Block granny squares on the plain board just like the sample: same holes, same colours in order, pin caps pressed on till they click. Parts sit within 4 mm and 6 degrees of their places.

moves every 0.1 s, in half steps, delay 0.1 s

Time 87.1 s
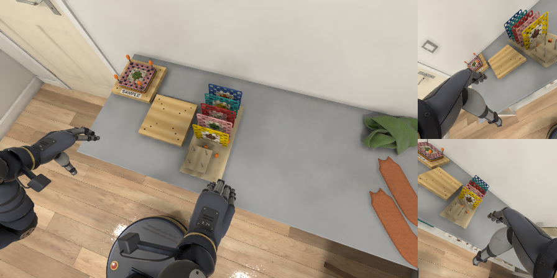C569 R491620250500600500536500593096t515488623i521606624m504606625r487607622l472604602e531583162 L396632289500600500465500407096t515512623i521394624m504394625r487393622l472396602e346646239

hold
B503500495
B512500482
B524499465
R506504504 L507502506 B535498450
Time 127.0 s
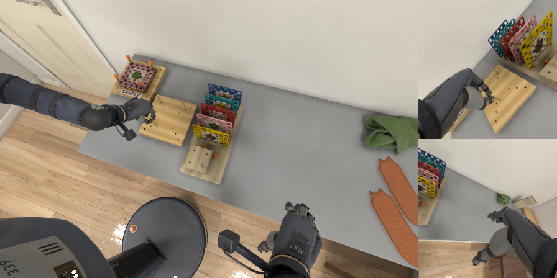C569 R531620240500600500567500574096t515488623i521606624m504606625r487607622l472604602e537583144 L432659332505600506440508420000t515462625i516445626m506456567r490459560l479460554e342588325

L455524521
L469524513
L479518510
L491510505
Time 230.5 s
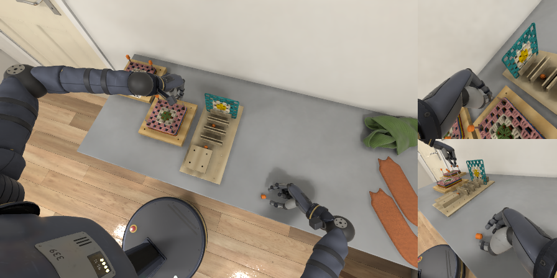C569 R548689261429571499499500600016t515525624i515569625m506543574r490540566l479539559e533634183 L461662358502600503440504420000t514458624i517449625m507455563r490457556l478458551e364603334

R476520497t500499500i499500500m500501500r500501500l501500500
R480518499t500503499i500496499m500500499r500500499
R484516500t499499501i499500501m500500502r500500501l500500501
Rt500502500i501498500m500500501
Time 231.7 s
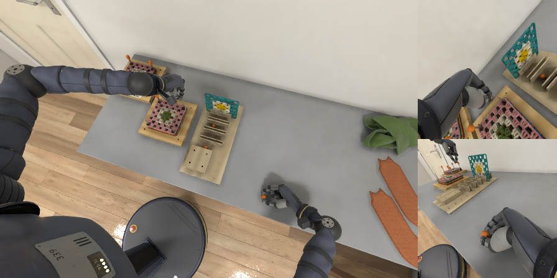C569 R543693261429571499499500600004t516533623i516560625m507544568r490540560l479540555e531637181 L460662358502600503440504420000t514458624i517449626m507455563r490457556l478458551e364603334

Rm500500499
Rm500500501
Rt500503499i501497499
R499490498t500505499i501495498m500501500r499501499
R497466497t500506498i501494498m500501498l500501499e513482478
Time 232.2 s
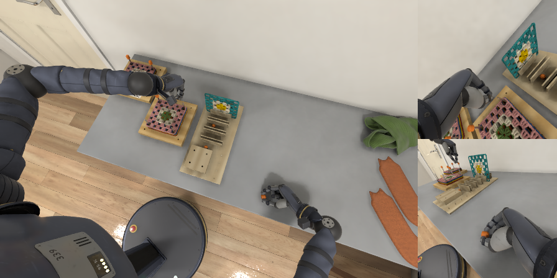C569 R543693261429571499499500600004t516533624i516560625m507544567r491541559l479540554e531637180 L461662358502600503440504420000t514458624i517449625m507455563r490457556l478458551e364603334

R496450501501498489500t500502499i500498499
R489450509502498472500m499500500
R479464518501500459500t500502500r500500501l500499501
R473482524501502449500m500499502
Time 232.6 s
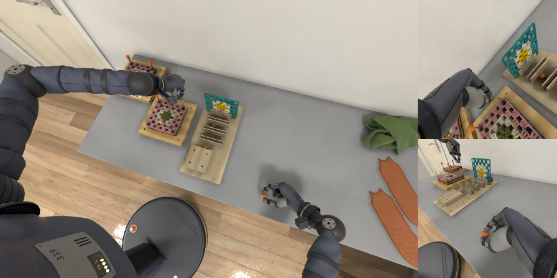C569 R542684262439580498498500600004t515533623i516560625m506544566r490542559l478541553e534632174 L461662358502600503440504420000t514458624i517449625m507455563r490457556l478458551e364603334

R468494528501500443500
R468496528503500442500
R468496528503500442500
R468496528503498442500
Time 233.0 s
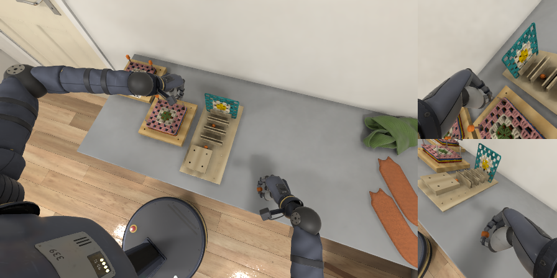C569 R537684268477597499499501600004t515533624i516560625m507544567r490542560l478540554e536627167 L461662358502600503440504420000t514458624i517449625m507455563r490457556l478458551e364603334

R468498528503498442500
R468498528504500441500
R468500528503500439500t500503499i500497500
R468502528501500441500t500504498i500496499
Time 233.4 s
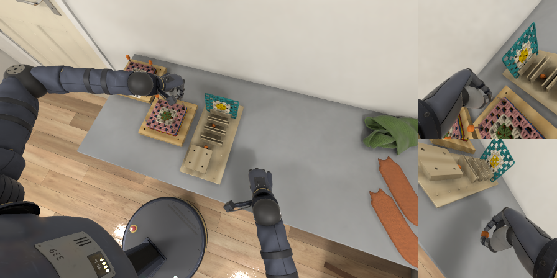C569 R531683274520598500498500600004t515533624i516560625m507544567r490542560l478540554e536629170 L461662358502600503440504420000t514458624i517449625m507455563r490457556l478458551e364603334

R470504529501500441500t501505499i501495499m500501499r500500499l501501499
R472508529501500441500t500506498i501493498m500501498r500501498
R475514527502502448500t500507498i501493498m500500497l501501498
R479526518501502459500t500508498i501492498m500500497r500501498l500501498
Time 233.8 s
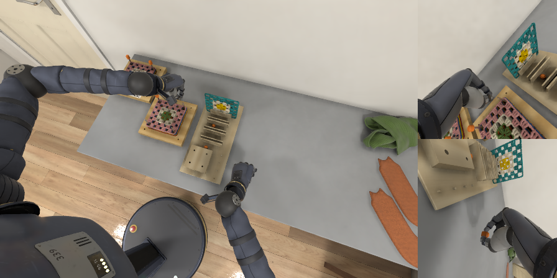C569 R526684280558581501498500600003t515534624i516560625m507544566r490542558l479541553e531638180 L461662358502600503440504420000t514458624i517449625m507455563r490457556l478458551e364603334

R488534510500500473500t501508498r500501498
R494536505t501506498i501493498m500501498
R500532503t501503499i501496499m500501500
R502526499t500502499i500497499m500500502r500499501l500499501
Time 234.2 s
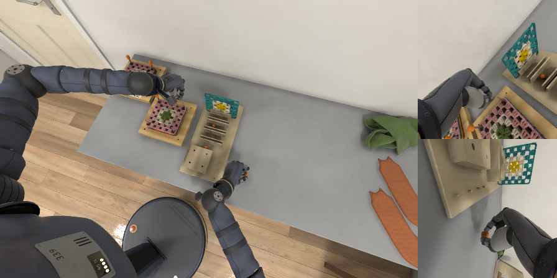C569 R525691283570571501498500600004t515534624i516560625m507545563r490543556l478542551e524645185 L461662358502600503440504420000t514458624i517449625m507455563r490457556l478458551e364603334

R503516497m500499503r500499502l501499502
R502506499i500498499m500499503r500499503
Rl501499502
hold
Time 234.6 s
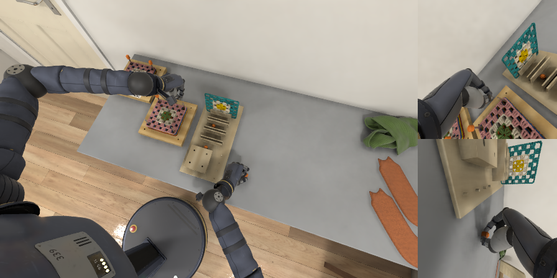C569 R525693282570571501498500600004t515533624i516560625m507544566r490542559l479541553e524646185 L461662358502600503440504420000t514458624i517449626m507455563r490457556l478458551e364603334

hold
R500502500
hold
R500502500
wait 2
Rt500502500m500500501
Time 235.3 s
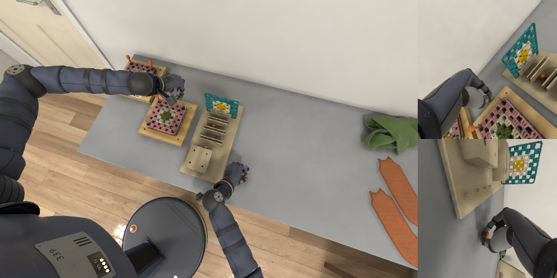C569 R525693282570571501498500600004t515533623i516560625m507544567r490542560l479540554e524646185 L460662358502600503440504420000t514458624i517449625m507455563r490457556l478458551e364603334

Rt500501500i500499500
Rt500499500i500501500m500500499
Rt500498500i500502500m500500499
Rt500497500i500504500
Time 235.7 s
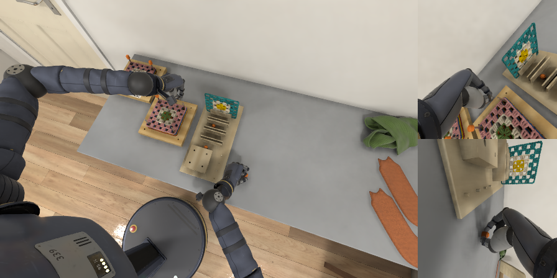C569 R525693282570571501498500600006t515532624i516561625m507544566r490542560l479540554e524646185 L460662358502600503440504420000t514458624i517449625m507455563r490457556l478458551e364603334

Rt500495500i500505500
Rt500496500
Rt500498500i499504500
Ri499503500
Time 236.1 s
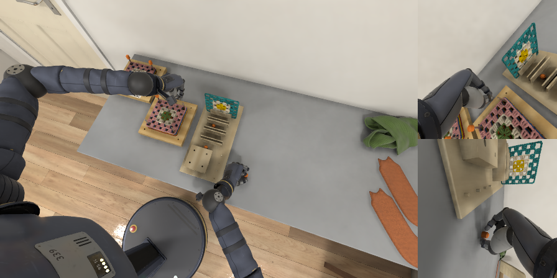C569 R525693282570571501498500600012t515528624i516565625m507544566r490542560l479540554e524646185 L460662358502600503440504420000t514458624i517449625m507455563r490457556l478458551e364603334

hold
R499498498m500500501r500500501
R490484498i500499500
R482468497t500499500i501500500m500500502r500500502l500500502
